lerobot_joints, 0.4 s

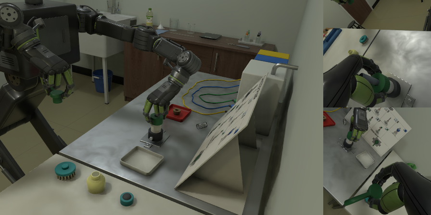R joints 69 75 -43 144 -100 87 -129, 341 -232 224, -1 0 -100, 97 26 -1, 31, tips 15 23 125, 23 67 125, 7 69 125, -10 43 56, -22 42 51. L joints 82 8 -82 42 117 -87 -88, 545 12 89, 0 0 -100, 50 86 0, 38, tips 14 -20 124, 24 -73 126, 6 -73 125, -10 -43 56, -22 -42 51. Torso joints 377. Base. Camera 910 -747 563, -37 81 -46, 89 45 7
{"right_j1.pos": 69.0, "right_j2.pos": 75.2, "right_j3.pos": -42.6, "right_j4.pos": 144.2, "right_j5.pos": -99.9, "right_j6.pos": 87.2, "right_j7.pos": -129.3, "right_grip.pos": 32, "right_thumb_x.pos": 15.1, "right_thumb_y.pos": 22.5, "right_thumb_z.pos": 124.5, "right_index_x.pos": 23.2, "right_index_y.pos": 67.2, "right_index_z.pos": 125.5, "right_middle_x.pos": 6.5, "right_middle_y.pos": 68.9, "right_middle_z.pos": 124.5, "right_ring_x.pos": -10.0, "right_ring_y.pos": 43.0, "right_ring_z.pos": 55.9, "right_little_x.pos": -22.0, "right_little_y.pos": 41.8, "right_little_z.pos": 50.7, "left_j1.pos": 82.3, "left_j2.pos": 7.8, "left_j3.pos": -82.3, "left_j4.pos": 41.9, "left_j5.pos": 117.2, "left_j6.pos": -86.8, "left_j7.pos": -87.9, "left_grip.pos": 40, "left_thumb_x.pos": 14.2, "left_thumb_y.pos": -19.8, "left_thumb_z.pos": 124.3, "left_index_x.pos": 24.1, "left_index_y.pos": -73.0, "left_index_z.pos": 125.6, "left_middle_x.pos": 6.1, "left_middle_y.pos": -73.3, "left_middle_z.pos": 125.3, "left_ring_x.pos": -10.3, "left_ring_y.pos": -43.2, "left_ring_z.pos": 55.9, "left_little_x.pos": -21.9, "left_little_y.pos": -41.7, "left_little_z.pos": 50.6, "t1.pos": 377.4, "forward.pos": 0.0, "left.pos": 0.0, "turn_left.pos": 0.0}

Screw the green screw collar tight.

{"right_j1.pos": 69.0, "right_j2.pos": 75.2, "right_j3.pos": -42.6, "right_j4.pos": 144.2, "right_j5.pos": -99.9, "right_j6.pos": 87.1, "right_j7.pos": -129.3, "right_grip.pos": 16, "right_thumb_x.pos": 16.6, "right_thumb_y.pos": 41.4, "right_thumb_z.pos": 120.1, "right_index_x.pos": 21.7, "right_index_y.pos": 57.5, "right_index_z.pos": 122.7, "right_middle_x.pos": 6.5, "right_middle_y.pos": 61.2, "right_middle_z.pos": 121.8, "right_ring_x.pos": -10.2, "right_ring_y.pos": 43.3, "right_ring_z.pos": 55.8, "right_little_x.pos": -21.6, "right_little_y.pos": 41.9, "right_little_z.pos": 50.6, "left_j1.pos": 82.3, "left_j2.pos": 7.8, "left_j3.pos": -82.4, "left_j4.pos": 42.0, "left_j5.pos": 117.1, "left_j6.pos": -86.8, "left_j7.pos": -87.9, "left_grip.pos": 61, "left_thumb_x.pos": 14.2, "left_thumb_y.pos": -9.8, "left_thumb_z.pos": 124.3, "left_index_x.pos": 24.2, "left_index_y.pos": -83.7, "left_index_z.pos": 125.6, "left_middle_x.pos": 6.0, "left_middle_y.pos": -83.9, "left_middle_z.pos": 125.3, "left_ring_x.pos": -10.3, "left_ring_y.pos": -40.7, "left_ring_z.pos": 58.9, "left_little_x.pos": -21.9, "left_little_y.pos": -40.7, "left_little_z.pos": 53.1, "t1.pos": 377.4, "forward.pos": 0.1, "left.pos": -0.1, "turn_left.pos": 0.0}
